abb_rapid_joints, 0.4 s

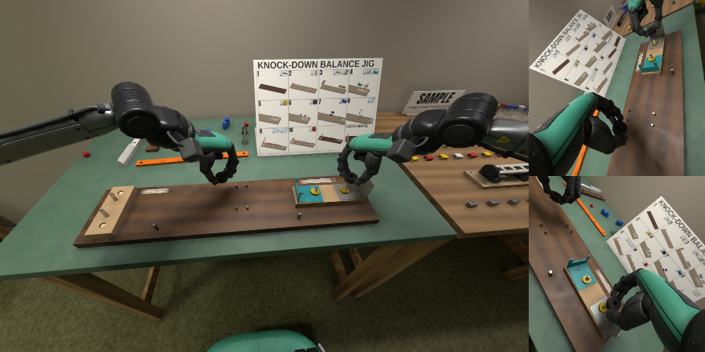R joints 82 86 -73 129 -102 56 -161, 448 -252 107, 0 -1 -100, 89 45 0, 23, tips 15 27 125, 24 65 125, 6 65 125, -10 42 59, -22 40 53. L joints 91 52 -81 118 76 -60 20, 469 62 109, -1 1 -100, -66 75 1, 23, tips 16 -27 125, 24 -64 125, 6 -66 126, -10 -43 58, -22 -41 53. Torso joints 232. Base. Head -5 38. Camera 146 -8 434, 69 -7 -72, -9 -100 1
T_ROB_R: MoveAbsJ [81.7,86.1,-72.8,128.8,-102.0,56.1,-161.1], vmax, fine, tool0;
T_ROB_R: g_MoveTo 23.2;
T_ROB_R: Set_thumb [14.9,27.0,124.6];
T_ROB_R: Set_index [23.6,65.0,125.4];
T_ROB_R: Set_middle [6.2,65.4,125.4];
T_ROB_R: Set_ring [-9.7,42.1,58.7];
T_ROB_R: Set_little [-21.7,40.4,52.9];
T_ROB_L: MoveAbsJ [90.9,52.4,-81.3,118.4,76.0,-60.1,19.7], vmax, fine, tool0;
T_ROB_L: g_MoveTo 22.8;
T_ROB_L: Set_thumb [15.5,-27.3,124.7];
T_ROB_L: Set_index [24.0,-64.1,125.0];
T_ROB_L: Set_middle [5.7,-66.1,125.6];
T_ROB_L: Set_ring [-10.5,-42.6,58.3];
T_ROB_L: Set_little [-21.8,-40.7,52.9];
Set_torso [232.1];
Set_base [0.0,0.0,0.0];
Set_head [-5.1,37.9];

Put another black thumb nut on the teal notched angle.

T_ROB_R: MoveAbsJ [80.1,86.1,-73.8,128.8,-104.2,54.1,-160.4], vmax, fine, tool0;
T_ROB_R: g_MoveTo 8.5;
T_ROB_R: Set_thumb [15.2,32.8,123.5];
T_ROB_R: Set_index [23.1,61.5,124.6];
T_ROB_R: Set_middle [6.2,62.6,124.5];
T_ROB_R: Set_ring [-9.7,42.2,59.0];
T_ROB_R: Set_little [-20.7,40.4,53.8];
T_ROB_L: MoveAbsJ [90.7,47.2,-81.5,116.1,74.5,-60.4,21.2], vmax, fine, tool0;
T_ROB_L: g_MoveTo 8.0;
T_ROB_L: Set_thumb [15.5,-32.3,123.7];
T_ROB_L: Set_index [23.6,-61.8,124.4];
T_ROB_L: Set_middle [5.6,-62.4,124.5];
T_ROB_L: Set_ring [-10.4,-41.6,59.7];
T_ROB_L: Set_little [-21.4,-40.8,53.1];
Set_base [0.1,0.2,0.0];
